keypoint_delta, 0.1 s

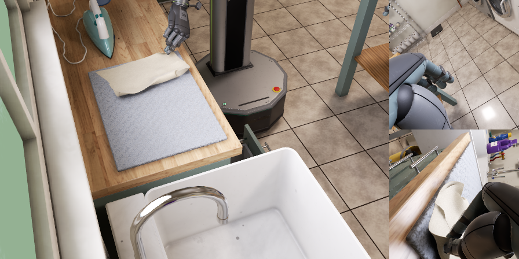R -127 972 1315, -56 79 -25, 38 -2 -93, 0, tips 17 48 149, 20 62 150, 8 53 75, -12 51 67, -26 50 60. L 705 873 1314, 0 100 0, -34 0 94, 114, tips 18 13 147, 25 -124 148, 5 -124 149, -15 -125 145, -33 -123 122. Camera 1879, -2 73 68, 100 3 0

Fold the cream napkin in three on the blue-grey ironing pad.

R519509495472475492477476485t502514496i502489497m500500500r500500500l501499500 L500500500500500500500500500
